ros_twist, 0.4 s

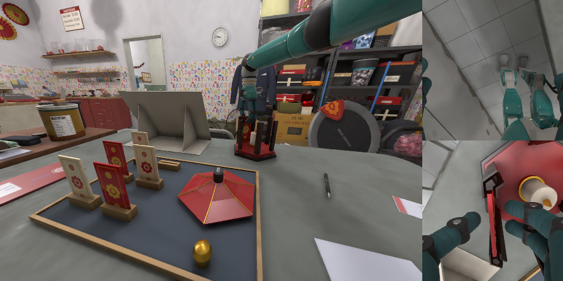R 505 -649 140, -1 -1 -100, -91 40 0, 25, tips 0 -21 145, 12 20 147, -12 21 146. L 426 236 332, 0 0 -100, 0 -100 0, 126, tips 0 75 145, 12 -74 147, -12 -74 147. Base. Head -46 20. Camera 168 -67 271, 66 -67 -34, -72 -70 0

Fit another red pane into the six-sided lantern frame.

right_twist: {linear: {x: 0.004, y: 0.012, z: 0.096}, angular: {x: 0.00, y: 0.00, z: -0.02}}
right_gripper: {position: 0.025}
right_thumb: {thumb_x: 0.000, thumb_y: 0.000, thumb_z: 0.000}
right_index: {index_x: 0.000, index_y: 0.000, index_z: 0.000}
right_middle: {middle_x: 0.000, middle_y: 0.000, middle_z: 0.000}
left_twist: {linear: {x: 0.000, y: 0.000, z: 0.000}, angular: {x: 0.00, y: 0.00, z: 0.00}}
left_gripper: {position: 0.126}
left_thumb: {thumb_x: 0.000, thumb_y: 0.000, thumb_z: 0.000}
left_index: {index_x: 0.000, index_y: 0.000, index_z: 0.000}
left_middle: {middle_x: 0.000, middle_y: 0.000, middle_z: 0.000}
cmd_vel: {linear: {x: 0.000, y: 0.000}, angular: {z: 0.000}}
head: {pan: 0.00, tilt: 0.00}
